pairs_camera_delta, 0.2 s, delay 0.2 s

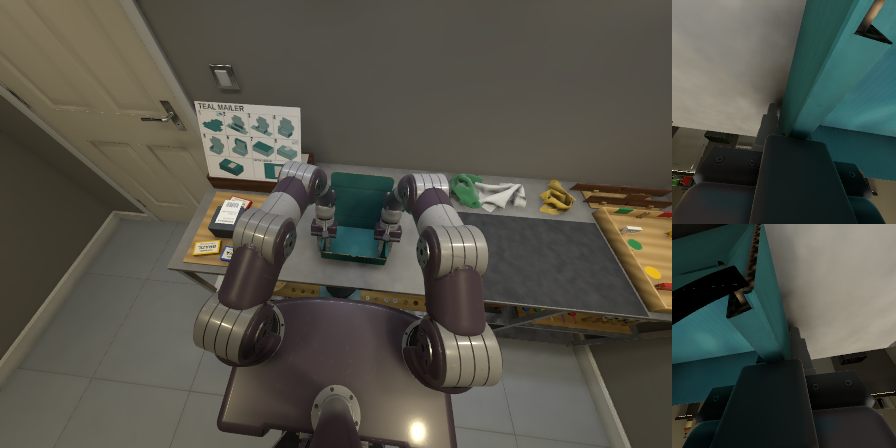R 186 111 917, -5 83 55, 99 11 -8, 21. L -49 96 929, -6 82 56, 99 12 -7, 21. Base. Head 6 58. Camera 858, 0 -53 -85

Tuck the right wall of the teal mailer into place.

R: position x=-3 y=-4 z=-18 rotation rx=+0.3 ry=+0.2 rz=+0.4 grip=+9 | L: position x=+0 y=-11 z=-15 rotation rx=-0.1 ry=+0.3 rz=+0.4 grip=+9 | base forward=+0 left=+0 turn_left=+0.0
